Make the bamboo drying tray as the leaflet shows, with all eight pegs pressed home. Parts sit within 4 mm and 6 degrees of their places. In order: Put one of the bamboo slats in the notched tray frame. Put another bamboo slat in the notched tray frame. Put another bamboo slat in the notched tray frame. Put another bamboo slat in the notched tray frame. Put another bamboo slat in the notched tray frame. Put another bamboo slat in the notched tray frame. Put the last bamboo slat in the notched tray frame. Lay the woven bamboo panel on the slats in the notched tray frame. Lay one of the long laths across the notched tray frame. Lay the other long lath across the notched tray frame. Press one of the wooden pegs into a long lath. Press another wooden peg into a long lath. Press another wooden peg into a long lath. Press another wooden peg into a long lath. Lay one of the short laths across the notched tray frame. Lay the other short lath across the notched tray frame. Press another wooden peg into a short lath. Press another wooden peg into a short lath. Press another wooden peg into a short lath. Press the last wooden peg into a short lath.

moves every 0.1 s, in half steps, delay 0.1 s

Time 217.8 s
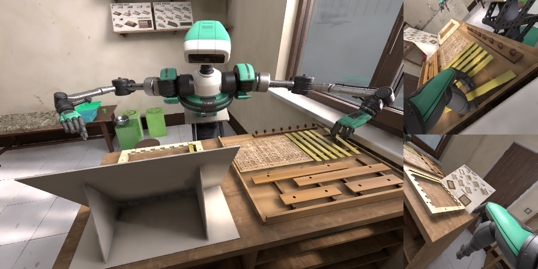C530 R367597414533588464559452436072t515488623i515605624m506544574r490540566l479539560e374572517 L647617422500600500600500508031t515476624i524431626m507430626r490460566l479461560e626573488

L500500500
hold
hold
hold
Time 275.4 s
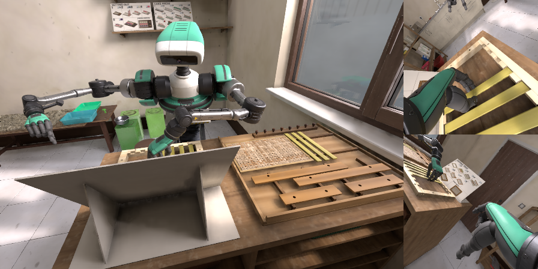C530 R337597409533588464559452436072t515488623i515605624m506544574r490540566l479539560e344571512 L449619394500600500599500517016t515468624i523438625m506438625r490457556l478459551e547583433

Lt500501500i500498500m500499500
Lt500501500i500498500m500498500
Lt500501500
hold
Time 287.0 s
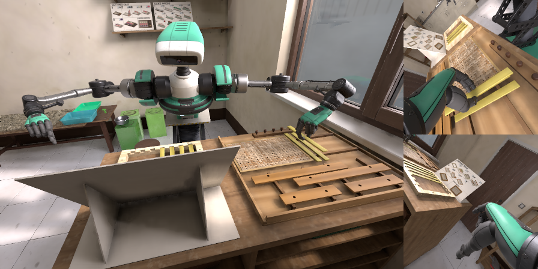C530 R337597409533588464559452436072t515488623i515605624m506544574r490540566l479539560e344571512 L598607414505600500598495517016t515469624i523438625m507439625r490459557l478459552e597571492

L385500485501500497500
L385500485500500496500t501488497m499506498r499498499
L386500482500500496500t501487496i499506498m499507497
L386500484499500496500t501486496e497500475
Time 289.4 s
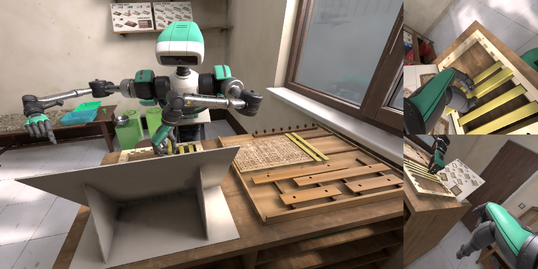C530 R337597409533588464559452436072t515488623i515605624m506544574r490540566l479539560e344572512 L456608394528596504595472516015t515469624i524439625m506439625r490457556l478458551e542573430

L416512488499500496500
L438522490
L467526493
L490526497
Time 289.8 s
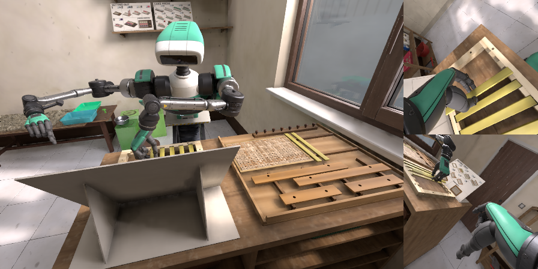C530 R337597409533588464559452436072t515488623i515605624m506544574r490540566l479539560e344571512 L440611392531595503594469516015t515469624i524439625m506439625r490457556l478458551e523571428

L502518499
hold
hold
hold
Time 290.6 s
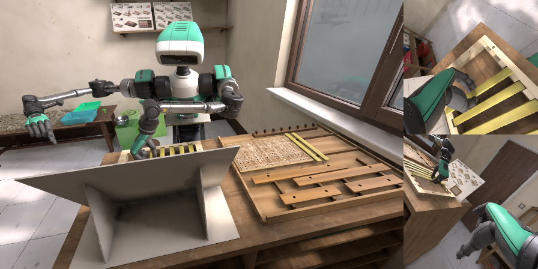C530 R337597409533588464559452436072t515488623i515605624m506544574r490540566l479539560e344571512 L439614392530595503594470516015t515469624i524439625m506439625r490457556l478458551e522573429

hold
hold
hold
hold
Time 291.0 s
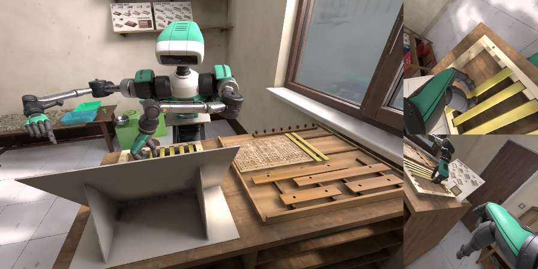C530 R337597409533588464559452436072t515488623i515605624m506544574r490540566l479539560e344571512 L439614392530595503594470516015t515469624i524439625m506439625r490457556l478458551e522573429

hold
Lt502486495
hold
hold
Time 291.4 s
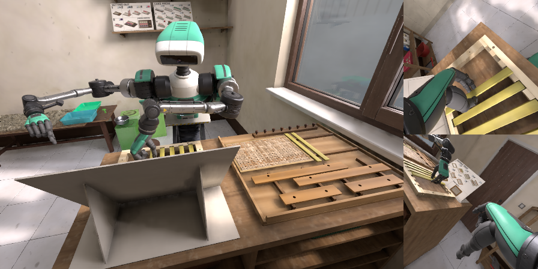C530 R337597409533588464559452436072t515488623i515605624m506544574r490540566l479539560e344571512 L439614392530595503594470516015t515469624i524438625m506439625r490457556l478458551e522573429

Lt502484495i498508498m500508497
Lt502482494m499509496
Li498509497
hold
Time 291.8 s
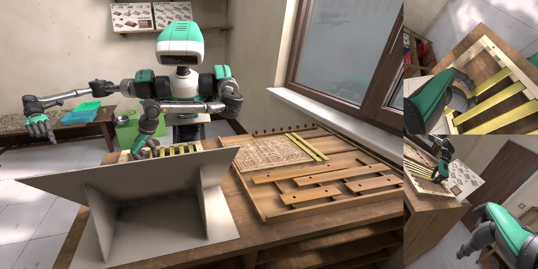C530 R337597409533588464559452436072t515488623i515605624m506544574r490540566l479539560e344571512 L440614392530595503594470516015t515468623i523438625m506439625r490457556l478458551e522573429

Li499509497
hold
hold
hold
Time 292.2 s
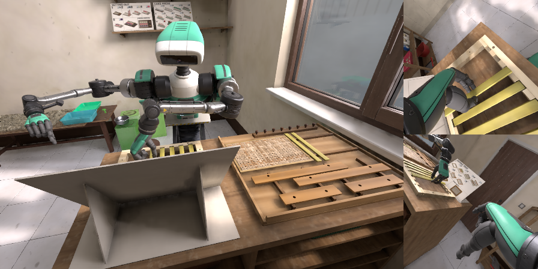C530 R337597409533588464559452436072t515488623i515605624m506544574r490540566l479539560e344571512 L439614392530595503594470516015t515468624i524438625m506439625r490457556l478458551e522573429

hold
L499500498498500501500
L497502497497502503500
L497506499497502503500
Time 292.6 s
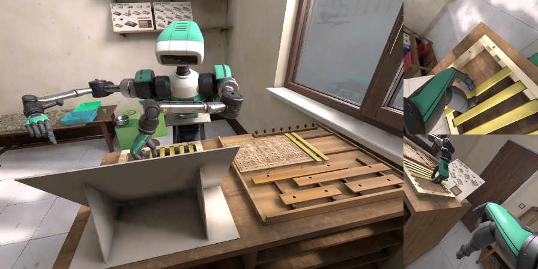C530 R337597409533588464559452436072t515488623i515605624m506544574r490540566l479539560e344571512 L439614392529596502594471516015t515468624i524438625m506439625r490457556l478458551e522573429

L498508501t501483495m500508497
L500506504
L498502507
L500502504503498501500
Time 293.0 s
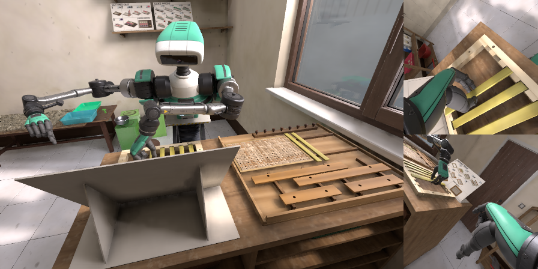C530 R337597409533588464559452436072t515488623i515605624m506544574r490540566l479539560e344571512 L439616392528596501595472516015t515468624i524438625m506439625r490457556l478458551e523574429

L498504501504498500500t501485495i499507498m500507497
L494502500t502486496
L491500499501500502500t502487496i499506498
L497502499498500516500m500506497
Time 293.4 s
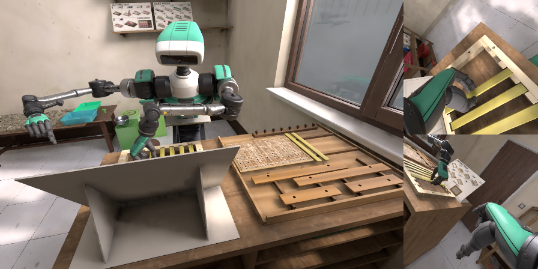C530 R337597409533588464559452436072t515488623i515605624m506544574r490540566l479539560e344571512 L438616392528596503595472516015t514469624i524439625m506438625r490457556l478458551e522575429

L504504500495500530500t502488497m500506498
L511508500493500537500t501487496i499505499e575540510
L511508500493500537500t501486496e572540513
L509506501496500523500
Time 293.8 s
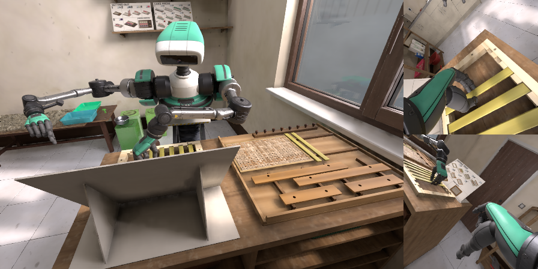C530 R337597409533588464559452436072t515488623i515605624m506544574r490540566l479539560e344571512 L438618392507600499598493517016t515469624i524438625m507438625r490457556l478458551e531580430

L503502501499500509500t501488496i499506498
L500498500
Lt501490497i499505498m499506497
hold
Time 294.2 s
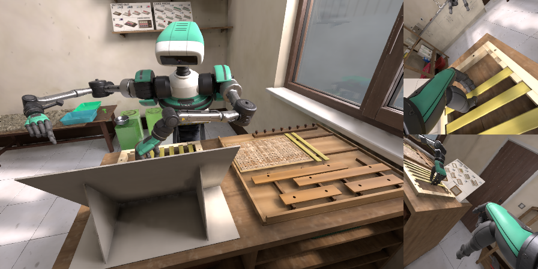C530 R337597409533588464559452436072t515488623i515605624m506544574r490540566l479539560e344571512 L438618392500600498599500517016t515469624i523438625m507438626r490457556l478458551e537584431

Lt501488496i499506498
Lt502485496i499507498m500508497
Lt502483495i499508498
Lt502482494m500509496
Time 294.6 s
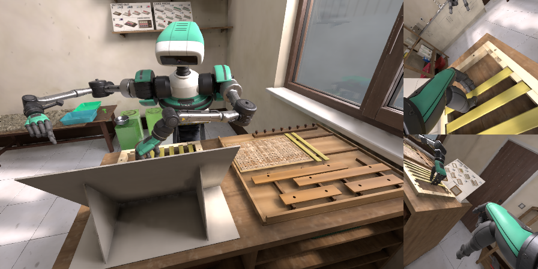C530 R337597409533588464559452436072t515488623i515605624m506544574r490540566l479539560e344571512 L438618392500600498599500517015t515468624i523438625m506438625r490457556l478458551e537584431

Lt502483494i499509497
Lt502485495i499508497m499508496
hold
Lt502486496i499507498m500507497
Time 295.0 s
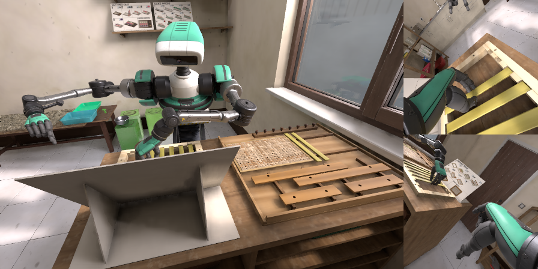C530 R337597409533588464559452436072t515488623i515605624m506544574r490540566l479539560e344571512 L438618392500600498599500517015t515468624i523439625m506438625r490457556l478458551e537584431

Lt502485495
Lm500508497
hold
hold
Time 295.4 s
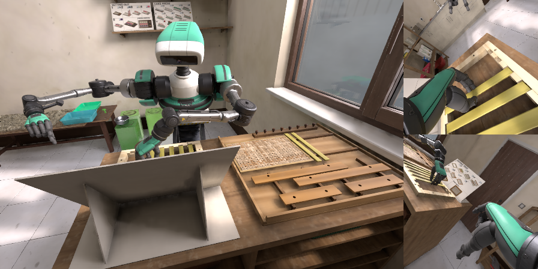C530 R337597409533588464559452436072t515488623i515605624m506544574r490540566l479539560e344571512 L438618392500600498599500517015t515468624i523438625m507438625r490457556l478458551e537584431

Lt501486496
hold
hold
Lt501486496m499507497
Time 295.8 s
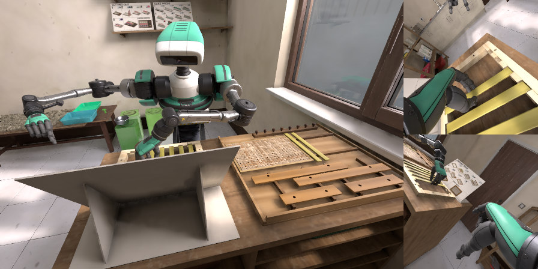C530 R337597409533588464559452436072t515488623i515605624m506544574r490540566l479539560e344571512 L438618392500600498599500517015t515469624i523438625m507438625r490457556l478458551e537584431

Lt501487496i499506498
hold
Lm500506498
hold
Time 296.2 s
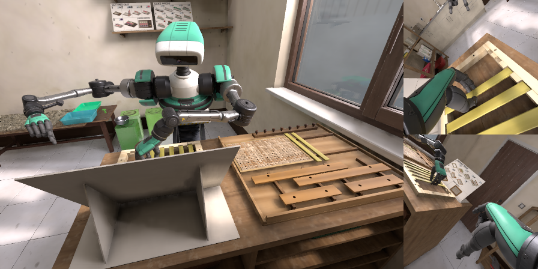C530 R337597409533588464559452436072t515488623i515605624m506544574r490540566l479539560e344571512 L438618392500600498599500517015t515469624i523438625m506438625r490457556l478458551e537584431

hold
hold
Lt501493498i500503499m500504499
Lt500501500i500501500m499500500
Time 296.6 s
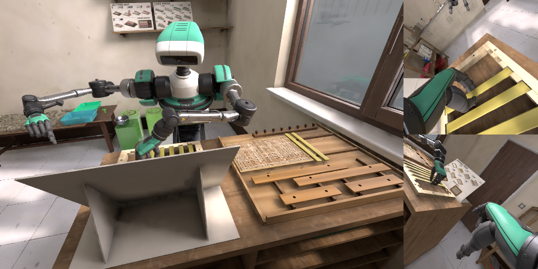C530 R337597409533588464559452436072t515488623i515605624m506544574r490540566l479539560e344571512 L438618392500600498599500517016t515469624i523438625m507438625r490457556l478458551e537584431

Li500499500m500499500
Lt500501500i500498500m500498500
Lt500502500i500498500m500498500
Li500498500m500498500
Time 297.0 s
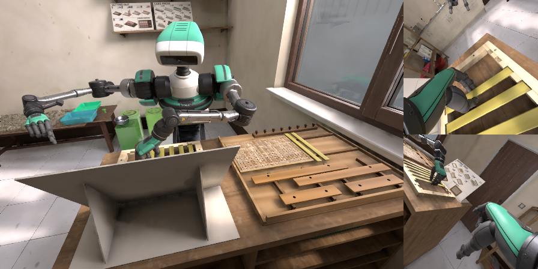C530 R337597409533588464559452436072t515488623i515605624m506544574r490540566l479539560e344571512 L438618392500600498599500517020t515471624i524436625m506436626r490457556l478458551e537584431

Lm500497500r500500501l500500501
Li500498500r500500503l501502503
Lr500501503l501503504
L498496501r500502507l500501504
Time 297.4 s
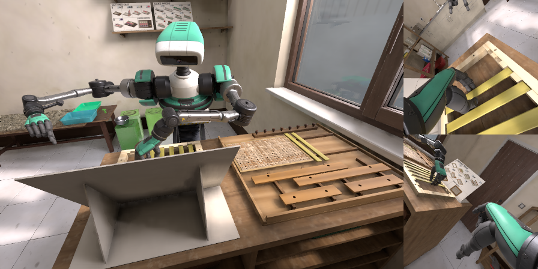C530 R337597409533588464559452436072t515488623i515605624m506544574r490540566l479539560e344571512 L438618392500600498599500517024t515472624i524434625m506433626r490458558l478459553e537584431

L501484502l500500503
L501466502t500501500r500500504l500500503
L520454503r500500502
L550450506r500500502l500500502
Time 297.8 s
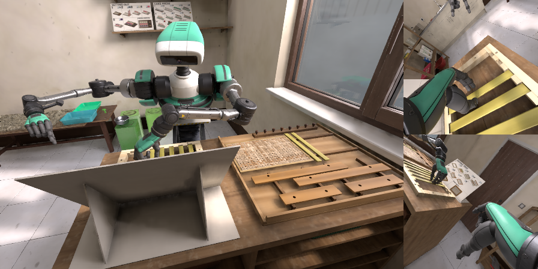C530 R337597409533588464559452436072t515488623i515605624m506544574r490540566l479539560e344571512 L439614392500600498599500517024t514472624i524434625m506433626r490459564l478460557e537583431

L582458511l501500501
L600478515l501500501
L609494515e591504535
L612500516e592502543
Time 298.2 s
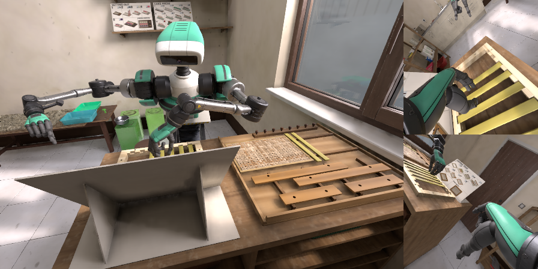C530 R337597409533588464559452436072t515488623i515605624m506544574r490540566l479539560e344571512 L456607394500600498599501517025t514473624i524433625m506433626r490460566l479460559e549581434

L614500516
L614502518
L614502518
L615502515504500499500
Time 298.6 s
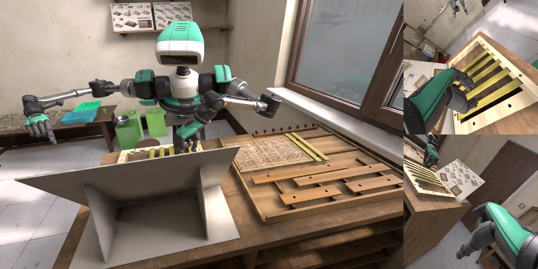C530 R337597409533588464559452436072t515488623i515605624m506544574r490540566l479539560e344571512 L480607398500600497599501517025t514473624i524433625m506433626r490460566l479460559e568582444

L615500515e569492567
L616500517
L616500517
L615500515
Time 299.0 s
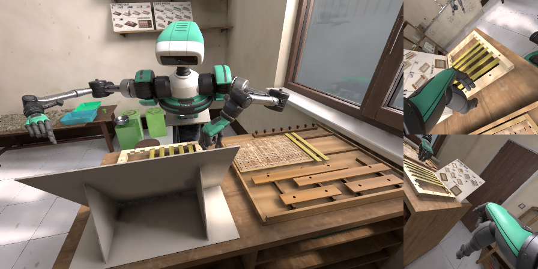C530 R337597409533588464559452436072t515488623i515605624m506544574r490540566l479539560e344572512 L504607401500600498599500517025t514473624i524433625m506433626r490460566l479460559e583582458

L615500515
L614500516
L614500516
L615500513e524474561
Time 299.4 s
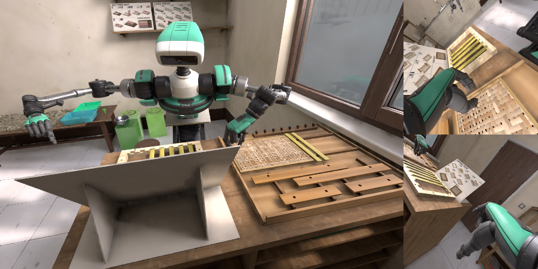C530 R337597409533587464559452436072t515488623i515605624m506544574r490540566l479539560e344571512 L528607405500600498599500517025t514473624i524433625m506433626r490460566l479460559e592579474

L615500513502500499500
L613498514
L612500516
L611500515
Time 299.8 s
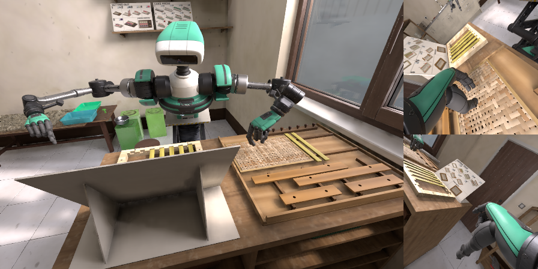C530 R337597409533588464559452436072t515488623i515605624m506544574r490540566l479539560e344571512 L552607408500600499599500517025t514473624i524433625m506433626r490460566l479460559e596574486

L612500516
L612498516
L612498516
L611500515
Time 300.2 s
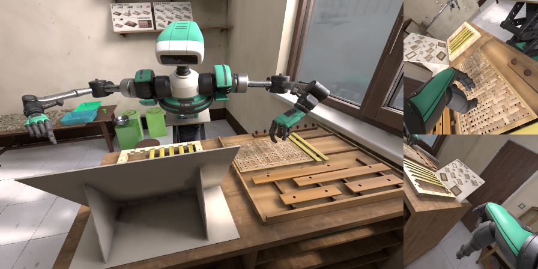C530 R337597409533588464559452436072t515488623i515605624m506544574r490540566l479539560e344571512 L575606411500600499599501517025t514473624i524433625m506433626r490460566l479460559e597572493

L611502515
L606502514
L593506513503500497500
L574516508
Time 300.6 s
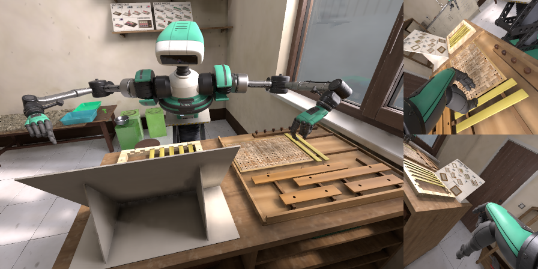C530 R337597409533588464559452436072t515488623i515605624m506544574r490540566l479539560e344571512 L598607414499600499598501517025t514473624i524433625m506433626r490460566l479460559e597572492

L549524504
L522528502
L506522500
hold
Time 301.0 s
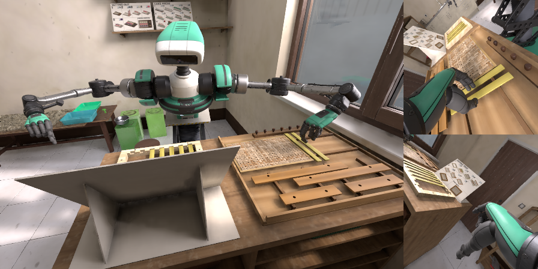C530 R337597409533588464559452436072t515488623i515605624m506544574r490540566l479539560e344571512 L607612415500600500599500517025t514473624i524433625m506433626r490460566l479460559e597574489

hold
L498500501
hold
hold
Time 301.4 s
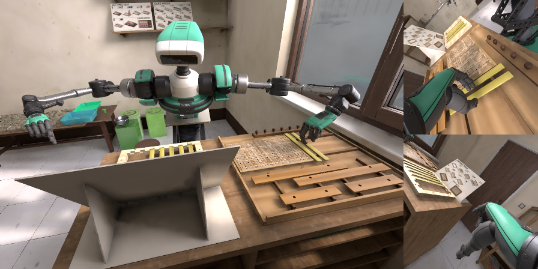C530 R337597409533588464559452436072t515488623i515605624m506544574r490540566l479539560e344571512 L607612415501600500599499517025t514473624i524433625m506433626r490460566l479460559e597574489

hold
hold
hold
hold
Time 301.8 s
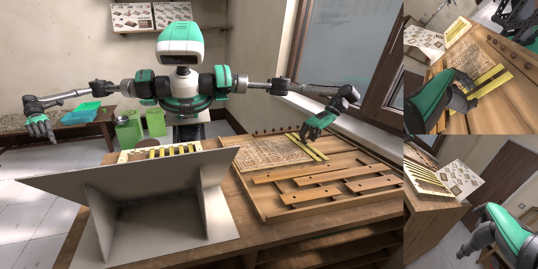C530 R337597409533588464559452436072t515488623i515605624m506544574r490540566l479539560e344571512 L607613415501600500599499517025t514473624i524433625m506433626r490460566l479460559e597574489

hold
hold
hold
hold
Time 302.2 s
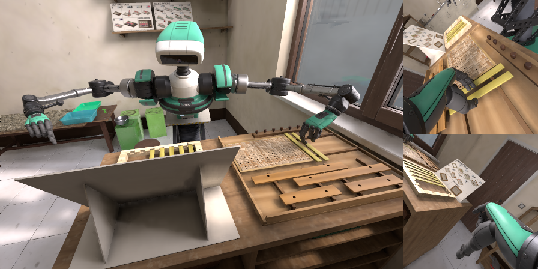C530 R337597409533588464559452436072t515488623i515605624m506544574r490540566l479539560e344571512 L607613415501600500599499517025t514473624i524433625m506433626r490460566l479460559e597574489

hold
hold
hold
hold
